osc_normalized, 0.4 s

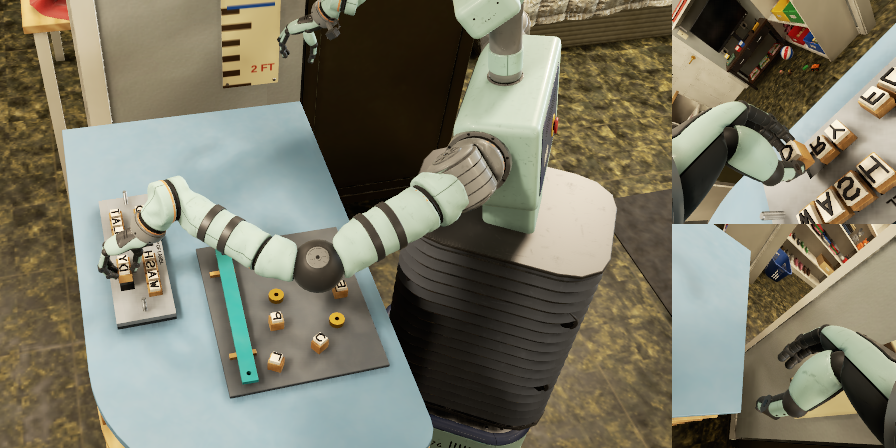R 542 -171 163, 0 1 -100, 100 0 0, 47, tips 12 10 104, 17 70 105, 4 69 105. L 655 479 67, 0 0 -100, -83 -56 0, 20, tips 13 -23 104, 18 -55 105, 3 -56 105. Base. Camera 41 1379 1308, 16 -67 -72, -95 -31 8

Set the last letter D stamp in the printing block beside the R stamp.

[0.000, 0.000, 0.000, 0.000, 0.000, 0.000, -0.16, 0.000, 0.000, 0.000, 0.000, 0.000, 0.000, 0.000, 0.000, 0.000, -0.004, 0.003, -0.033, -0.001, 0.002, -0.014, 0.86, 0.000, 0.000, 0.000, 0.000, 0.000, 0.000, 0.000, 0.000, 0.000, 0.000, 0.000, 0.000]
